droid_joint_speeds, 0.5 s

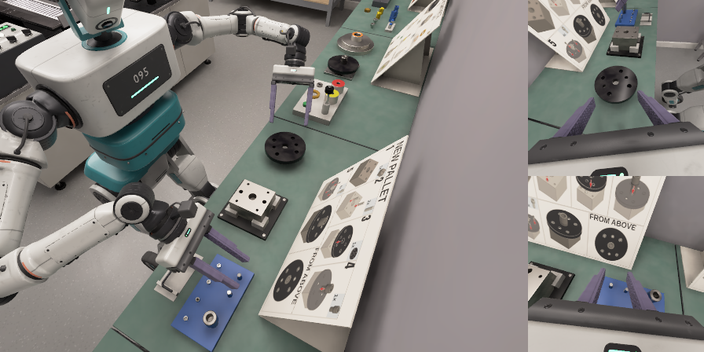R joints 49 59 -46 123 -134 74 46, 553 -249 86, 70 11 -71, 15 -99 0, 50. L joints 30 73 -24 110 -70 69 -47, 448 250 83, 23 -66 -71, -94 -33 0, 100. Torso joints 315. Base. Camera 710 -409 695, -29 54 -79, 89 46 -1

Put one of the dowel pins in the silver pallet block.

[-0.06, 0.00, -0.02, 0.01, -0.08, -0.05, 0.03, 0.69, 0.00, 0.00, 0.00, 0.00, 0.00, 0.00, 0.00, 0.22, 0.000, 0.000, 0.000, 0.000]
